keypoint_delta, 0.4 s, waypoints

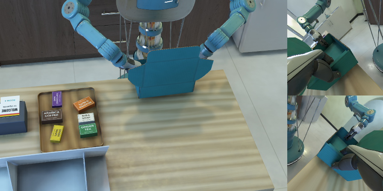R 16 1364 1373, 0 100 0, 98 0 18, 3, tips 15 52 123, 21 70 124, 5 71 123. L 265 1355 1420, 0 100 0, 98 0 20, 3, tips 15 -38 124, 22 -55 125, 3 -56 125. Base. Camera 2222, 4 73 68, 100 -5 0

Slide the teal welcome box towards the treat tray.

R500500500505499500496499499t506531482i499477492m499487495 L499500500496499499505500501t505462478i498527485m502514492 B541421478
